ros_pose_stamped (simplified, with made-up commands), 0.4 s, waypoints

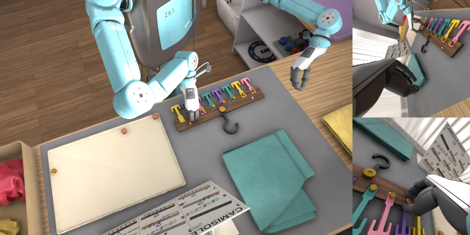R 356 -184 30, 0 0 -100, 69 -72 0, 19, tips 15 30 124, 24 64 126, 6 64 125. L 634 96 147, 44 -26 -86, 34 93 -10, 10, tips 15 -34 124, 21 -59 125, 4 -59 125. Base. Camera 651 -587 880, -34 35 -87, 77 63 -5
right_pose: {position: {x: 0.3555, y: -0.1837, z: 0.0297}, orientation: {x: -0.928, y: -0.372, z: -0.001, w: 0.000}}
right_gripper: {position: 0.0185}
right_thumb: {thumb_x: 0.0146, thumb_y: 0.0303, thumb_z: 0.1245}
right_index: {index_x: 0.0241, index_y: 0.0640, index_z: 0.1257}
right_middle: {middle_x: 0.0065, middle_y: 0.0637, middle_z: 0.1252}
left_pose: {position: {x: 0.6345, y: 0.0963, z: 0.1467}, orientation: {x: 0.154, y: 0.952, z: -0.095, w: 0.246}}
left_gripper: {position: 0.0100}
left_thumb: {thumb_x: 0.0149, thumb_y: -0.0342, thumb_z: 0.1245}
left_index: {index_x: 0.0211, index_y: -0.0591, index_z: 0.1251}
left_middle: {middle_x: 0.0040, middle_y: -0.0593, middle_z: 0.1253}
base: {forward: 0.0000, left: 0.0000, turn_left: 0.000}

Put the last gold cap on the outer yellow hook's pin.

right_pose: {position: {x: 0.3554, y: -0.1899, z: 0.0403}, orientation: {x: -0.928, y: -0.372, z: -0.001, w: 0.000}}
right_gripper: {position: 0.0181}
right_thumb: {thumb_x: 0.0147, thumb_y: 0.0301, thumb_z: 0.1245}
right_index: {index_x: 0.0242, index_y: 0.0645, index_z: 0.1257}
right_middle: {middle_x: 0.0065, middle_y: 0.0641, middle_z: 0.1253}
left_gripper: {position: 0.0105}
left_thumb: {thumb_x: 0.0147, thumb_y: -0.0341, thumb_z: 0.1242}
left_index: {index_x: 0.0212, index_y: -0.0593, index_z: 0.1252}
left_middle: {middle_x: 0.0040, middle_y: -0.0591, middle_z: 0.1250}
